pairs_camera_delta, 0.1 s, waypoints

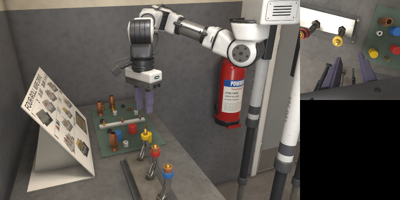R -17 23 735, 3 93 38, -70 -25 67, 32. Base. Camera 494, -3 -92 -38

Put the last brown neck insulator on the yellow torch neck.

position x=-15 y=-7 z=+74 rotation rx=-0.2 ry=+0.1 rz=+0.3 | base forward=+0 left=+0 turn_left=+0.0
